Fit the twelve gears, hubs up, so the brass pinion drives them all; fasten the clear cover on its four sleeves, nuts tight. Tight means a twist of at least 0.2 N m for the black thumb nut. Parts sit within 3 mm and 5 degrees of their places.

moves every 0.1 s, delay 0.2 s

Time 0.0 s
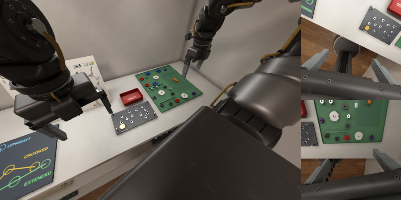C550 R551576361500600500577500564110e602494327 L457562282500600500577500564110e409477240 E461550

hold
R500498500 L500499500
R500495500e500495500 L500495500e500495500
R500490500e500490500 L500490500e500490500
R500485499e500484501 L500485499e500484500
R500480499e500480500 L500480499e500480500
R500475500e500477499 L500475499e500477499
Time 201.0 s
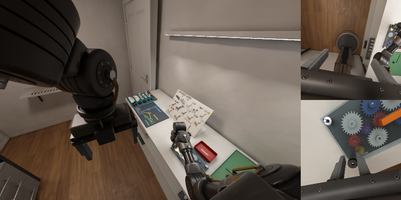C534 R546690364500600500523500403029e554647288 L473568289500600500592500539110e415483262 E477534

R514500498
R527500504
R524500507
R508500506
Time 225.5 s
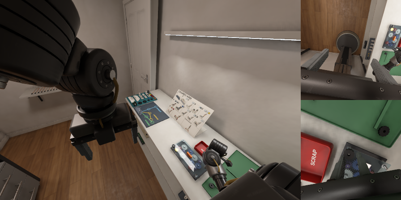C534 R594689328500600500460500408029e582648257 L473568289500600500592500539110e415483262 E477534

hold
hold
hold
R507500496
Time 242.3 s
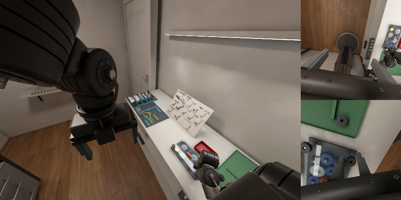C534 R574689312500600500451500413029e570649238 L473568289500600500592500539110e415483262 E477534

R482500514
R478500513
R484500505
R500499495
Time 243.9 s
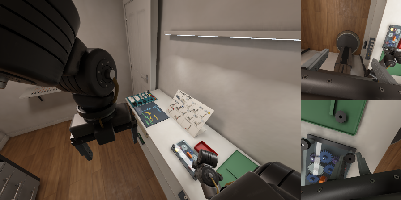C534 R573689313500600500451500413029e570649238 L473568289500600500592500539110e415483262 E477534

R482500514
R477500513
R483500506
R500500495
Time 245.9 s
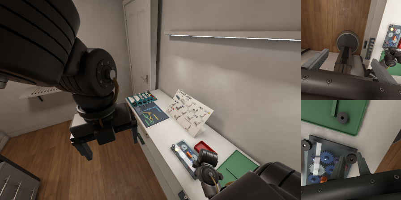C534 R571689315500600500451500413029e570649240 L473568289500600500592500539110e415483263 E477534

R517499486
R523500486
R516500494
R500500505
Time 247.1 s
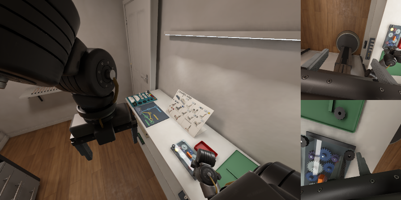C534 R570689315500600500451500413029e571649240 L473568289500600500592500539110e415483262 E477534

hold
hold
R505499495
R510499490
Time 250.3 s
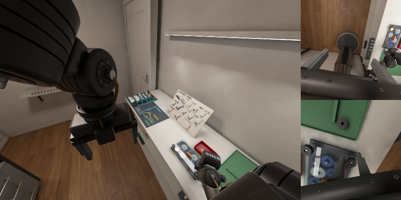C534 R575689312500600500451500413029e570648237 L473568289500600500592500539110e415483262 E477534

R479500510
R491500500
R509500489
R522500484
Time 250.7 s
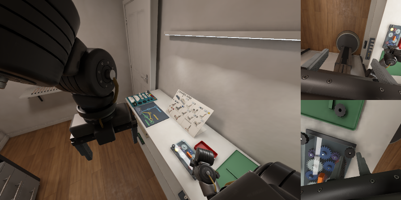C534 R569689316500600500451500413029e572649241 L473568289500600500592500539110e415483262 E477534

R521499490
R509499500
R491500511
R478501515
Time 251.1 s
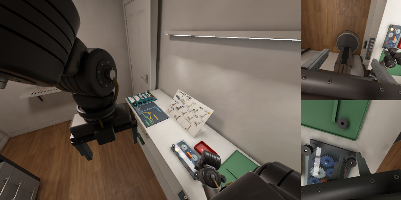C534 R575689312500600500451500413029e570648237 L473568289500600500592500539110e415483262 E477534

R479500510
R489500501
R503500494
R512500493
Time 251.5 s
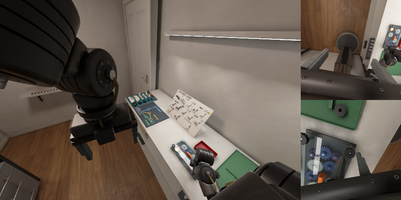C534 R569689316500600500451500413029e571649241 L473568289500600500592500539110e415483262 E477534

R511499495
hold
hold
hold
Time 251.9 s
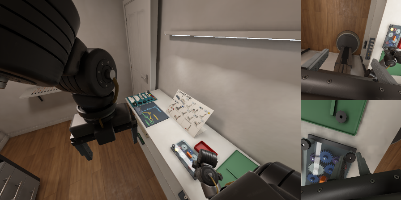C534 R572689314500600500451500413029e571649240 L473568289500600500592500539110e415483263 E477534

hold
R500500500500489500503
R501500500500477500500
R500501500500463500500
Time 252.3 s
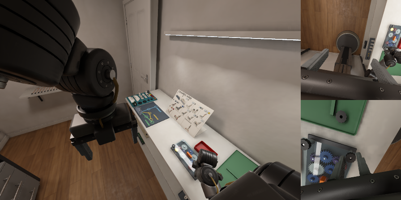C534 R572689314500600500452500413029e571649239 L473568289500600500592500539110e415483262 E477534

R500501500500454500500
R500501500500458500500
R500500500500470500482
R500500500500493500500
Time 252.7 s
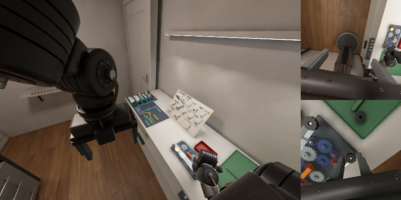C534 R572690314500600500495500400032e568649239 L473568289500600500592500539110e415483262 E477534

R500500500500517500500
R500500500500538500500
R500500500500550500500
R500500500500556500500
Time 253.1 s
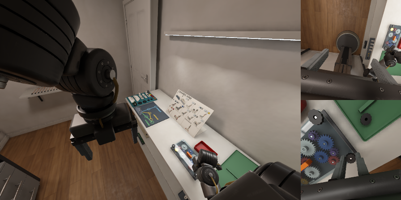C534 R572690314500600500503500400024e567649239 L473568289500600500592500539110e415483262 E477534

R500500500500558500500
R500500500500558500500
R500500500500557500500
R500500500500547500500
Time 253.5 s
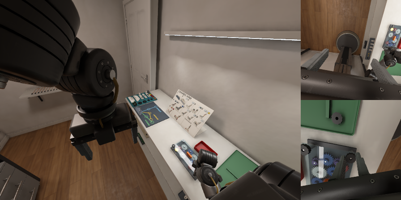C534 R572690314500600500433500426025e572649239 L473568289500600500592500539110e415483262 E477534

R500500500500535500500
R500500500500520500500
hold
hold
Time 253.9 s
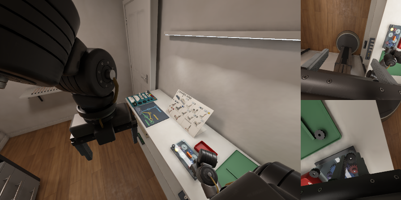C534 R572690314500600500403500475025e575648240 L473568289500600500592500539110e415483262 E477534

hold
R500500500500512500500
R500500500500522500500
R500500500500527500500
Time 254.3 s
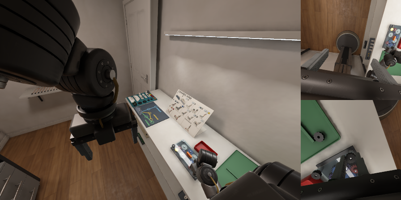C534 R572690314500600500402500479024e576648240 L473568289500600500592500539110e415483262 E477534

R500500500500526500500
R500500500500518500500
hold
hold
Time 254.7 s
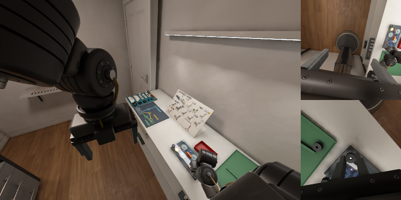C534 R572690314500600500401500513025e577648241 L473568289500600500592500539110e415483262 E477534

hold
R500500500500501500510
R500500499500500500509
hold
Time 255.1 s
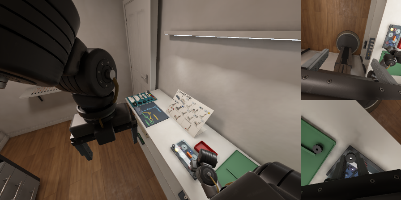C534 R572690314500600500401500516024e578648241 L473568289500600500592500539110e415483262 E477534

hold
R500498500500497500500
R500494500500491500500
R500490500500485500500
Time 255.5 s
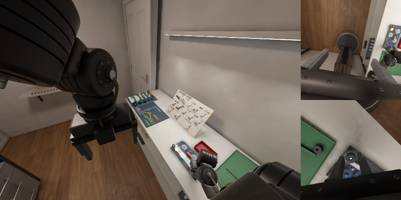C534 R572690314500600500401500516033e578648241 L473568289500600500592500539110e415483262 E477534

R501486500500481500500
R503487498500477500500
R505491497500473500500
R506496496500473500500
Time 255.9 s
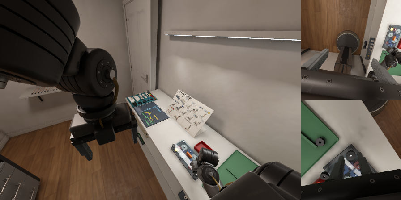C534 R572685314500600500400500494033e579647241 L473568289500600500592500539110e415483262 E477534

R507499496500477500500
R508500495500479500500
R509500495500480500500
R509500495500480500500
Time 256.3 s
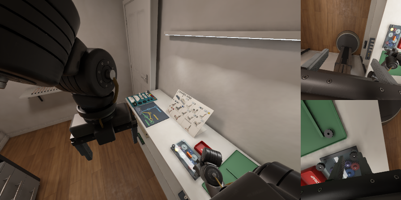C534 R575684313500600500407500463033e579647240 L473568289500600500592500539110e415483262 E477534

R509500495500480500500
R508500495500479500500
R508500495500479500500
R508500495500480500500
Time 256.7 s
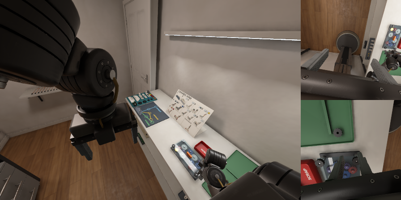C534 R579684311500600500424500435033e578647238 L473568289500600500592500539110e415483262 E477534

R509500495500480499500
R509500495500479499500
R509500495500479500500
R509500495500480500500
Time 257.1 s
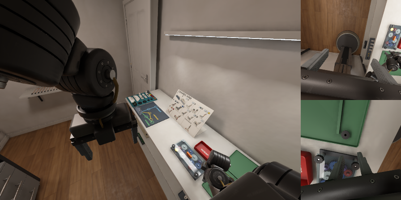C534 R582684309500600500443500418033e576647236 L473568289500600500592500539110e415483262 E477534

R509500495500480500500
R509500495500479500500
R509500495500479500500
R508500495500479500500
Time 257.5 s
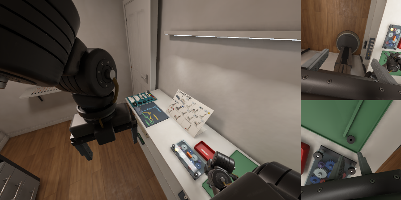C534 R586684307500600500473500404033e575647234 L473568289500600500592500539110e415483262 E477534

R509500494500480499500
R508500494500480499500
R508501495500481500500
R507506496500483500500
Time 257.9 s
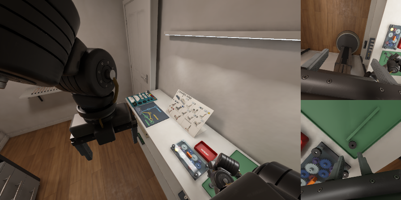C534 R589684304500600500502500400033e573647233 L473568289500600500592500539110e415483262 E477534

R506512497500486500500
R504514497499489500500
R503512498499493500500
R502507499
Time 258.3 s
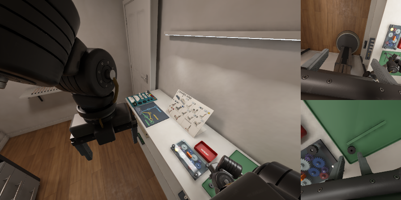C534 R592687303500600500524500403033e570647233 L473568289500600500592500539110e415483262 E477534

hold
R500501500501500499500
hold
R499500500500500500500
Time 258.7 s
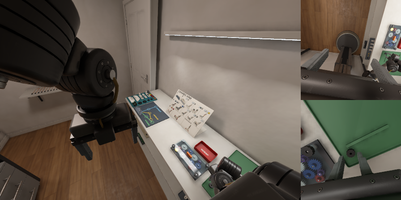C534 R593690302500600500529500404033e568648233 L473568289500600500592500539110e415483262 E477534

hold
hold
R500501500
R501503500
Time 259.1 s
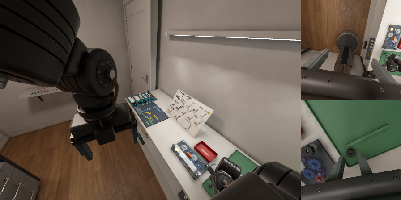C534 R593690303500600500529500404033e568648233 L473568289500600500592500539110e415483262 E477534

R500507500
R500509499
R500510499
R500510500
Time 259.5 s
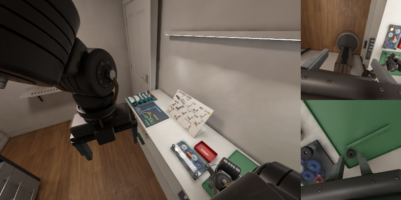C534 R593692303500600500529500404033e567648233 L473568289500600500592500539110e415483262 E477534

R500509500
R500505500
R500502499
hold
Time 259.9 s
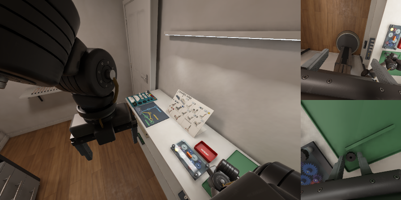C534 R593695302500600500529500404033e564648234 L473568289500600500592500539110e415483262 E477534

R501500498
R501500497
R501500497
R501500497
